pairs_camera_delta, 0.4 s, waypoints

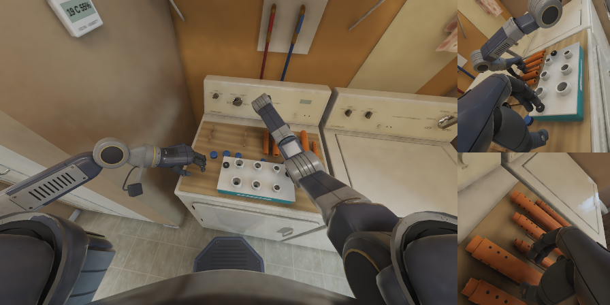R 247 -70 778, 0 57 82, 99 14 -9, 37, tips 15 21 124, 23 72 125, 6 73 125, -10 40 66, -22 39 59. L -117 61 523, 26 48 84, -90 42 4, 35, tips 15 -22 125, 24 -72 126, 7 -72 126, -10 -40 66, -21 -39 60. Base. Head 0 55. Camera 1565, 0 -57 -82

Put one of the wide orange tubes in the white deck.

R: position x=-1 y=+10 z=+15 rotation rx=+0.2 ry=+0.0 rz=-0.5 grip=-6 thumb thumb_x=+0 thumb_y=+3 thumb_z=+0 index index_x=+0 index_y=-3 index_z=+0 middle middle_x=+0 middle_y=-4 middle_z=+0 ring ring_x=+0 ring_y=+0 ring_z=-1 little little_x=+0 little_y=+0 little_z=+0 | L: position x=+1 y=+0 z=-1 grip=+1 thumb thumb_x=-1 thumb_y=+1 thumb_z=+0 index index_x=+0 index_y=-1 index_z=+0 middle middle_x=+0 middle_y=+0 middle_z=+0 ring ring_x=+0 ring_y=+0 ring_z=+0 little little_x=+0 little_y=-1 little_z=-1 | base forward=+0 left=+0 turn_left=+0.0 | head pan=-0.1 tilt=+0.0
